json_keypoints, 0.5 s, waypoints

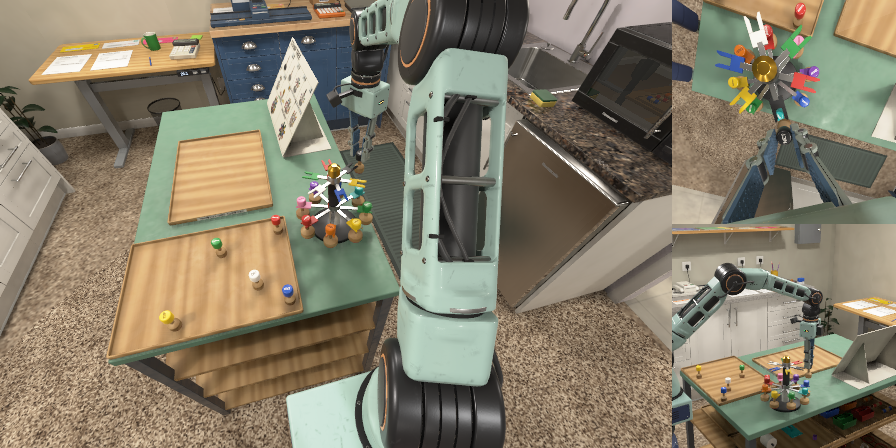R 612 -117 224, 0 0 -100, 85 53 0, 24. Base. Head -15 50. Camera -6 115 703, 62 -17 -77, -26 -97 0
{"arm": {"points": [611.4, -116.5, 343.6, 592.9, -128.4, 223.5, 630.7, -104.8, 223.6]}, "base": [0.0, 0.0, 0.000], "head": [-0.261, 0.872]}

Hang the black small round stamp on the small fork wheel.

{"arm": {"points": [608.5, -111.3, 343.4, 591.3, -122.0, 223.4, 625.9, -100.4, 223.5]}, "base": [0.0, 0.1, 0.000], "head": [-0.260, 0.871]}
